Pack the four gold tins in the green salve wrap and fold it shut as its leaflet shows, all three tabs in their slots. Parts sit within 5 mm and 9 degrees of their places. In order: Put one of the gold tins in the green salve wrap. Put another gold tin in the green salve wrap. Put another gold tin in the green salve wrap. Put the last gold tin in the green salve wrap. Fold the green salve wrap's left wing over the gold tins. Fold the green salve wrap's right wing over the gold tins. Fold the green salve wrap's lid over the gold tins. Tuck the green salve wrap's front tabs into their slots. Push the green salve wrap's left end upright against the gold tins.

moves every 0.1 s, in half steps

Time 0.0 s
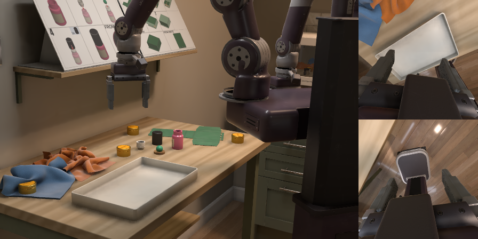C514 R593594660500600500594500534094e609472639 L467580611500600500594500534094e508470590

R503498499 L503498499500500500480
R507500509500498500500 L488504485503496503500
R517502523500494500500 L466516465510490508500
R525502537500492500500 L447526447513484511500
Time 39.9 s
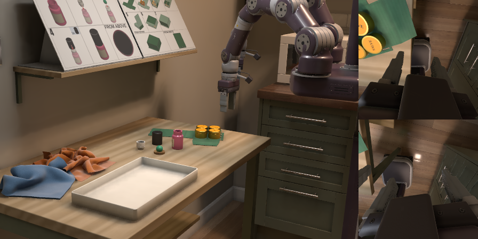C514 R570597811500600499511501599094e605483790 L557616769500600500557500582058e580502733

B501492505
hold
hold
hold
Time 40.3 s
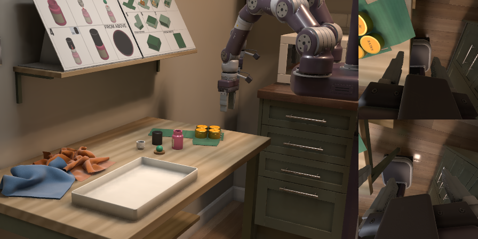C514 R570597812500600500510500599094e605483792 L557616769500600500556500583058e580502735

hold
R494512487500502500460 L489500471500494500460
R483524471500502500460 L475502438500486500460
R472534458500502500460 L465506413500482500460
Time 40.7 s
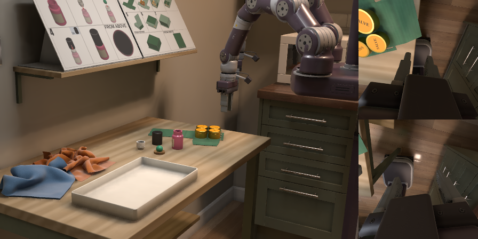C514 R568600810500600500511500599058e603485791 L555616763500600500552500585018e578501732

R468540453500504500472 L463508402497480501482
R469542451500504500500 L464506398497480501500
R471542451501504503500 L465504401497480501500
R471544451501504503500 L463504402497478501500
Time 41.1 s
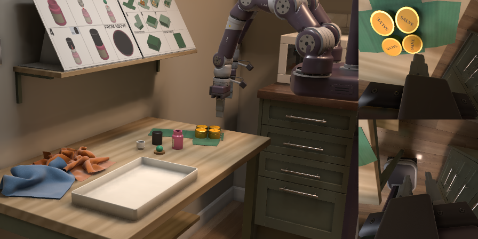C514 R562608801501600500514500599030e595492787 L547618745500600500541500591000e570498722

R471546451499504502500 L461506399497478501500
R471544451499504502500 L461506401497478501500
R472544452499504502500 L461506406497480501500
R474542455499504502500 L462510408497480501500
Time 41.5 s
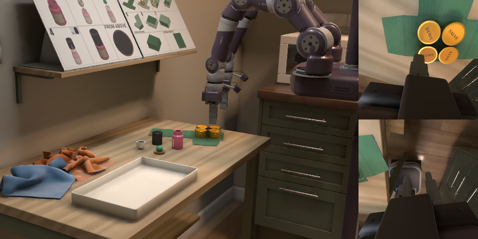C514 R555620789500600500517500599030e588501781 L538620722500600499524501597000e562498709

R475538457499504502500 L463518413496480501500
R477534462499504502500 L468528423496480501500
R480532467500504500500 L475536434497482501500
R484526473 L478540448497486503500
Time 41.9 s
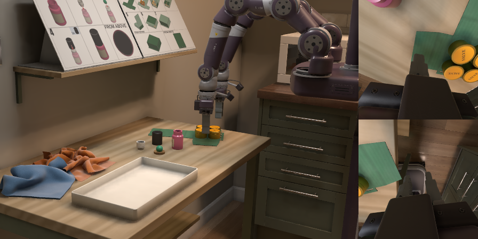C514 R549628781501600500520500598030e583510775 L531626705500600497509503600000e555503698

R488520479499502502500 L482536462497488503500
R493510489 L490520480
hold
R502498501
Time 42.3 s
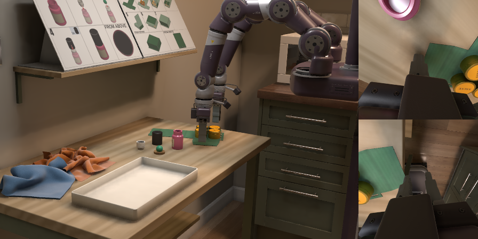C514 R547631778500600500521500598030e582513773 L528631699500600496504504600000e552508695

L502498501500500500500
hold
hold
hold
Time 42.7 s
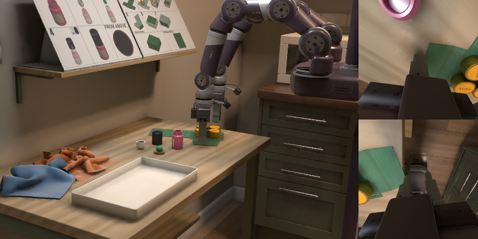C514 R547631778500600500521500598030e582513774 L528631699500600496504504600000e552508695

hold
L504498501
L503498503
hold
hold
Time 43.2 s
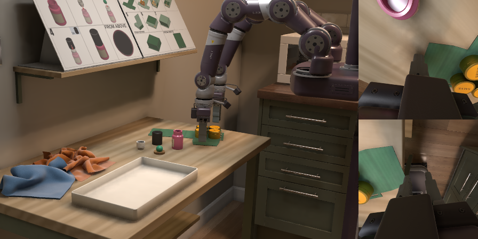C514 R547631778500600500521500598030e582513774 L528631700500600496504504600000e552508696

hold
R504512501 L503512499
R506524502 L501524498
R504526499 L500524500
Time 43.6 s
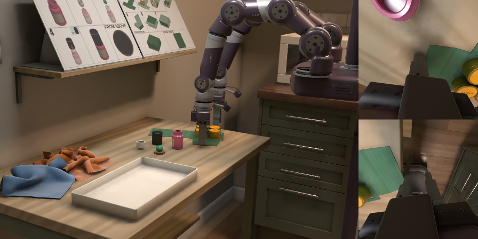C514 R548634778500600500521500598030e581515774 L528634700500600496504504600000e551511696

R502518494 L501516503
R503508491 L504506508
R501500490500500500500 L505500510
R500496494499500497500 L504500508501500498500
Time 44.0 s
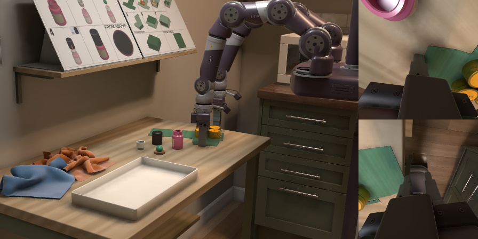C514 R548636777501600500521500598029e581518773 L528636701500600496504504600000e551513697

R501494498498500495500 L503496503500500494500
R501492498499500485500 L503492503499498485500
R501488498501500473500 L504490501500498475500
R501486498496500469500 L503488503502500469500
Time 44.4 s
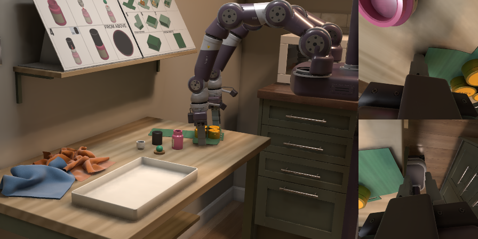C514 R548634777515599500520497598029e579520772 L528634701514599495504504600000e549514696

R499486496491496471500 L502486505505504468500
R498484495484488479500 L502482507513512475500
R498482495476482489500 L503480510521518484500
R498484493472484501500 L503480510527516495500
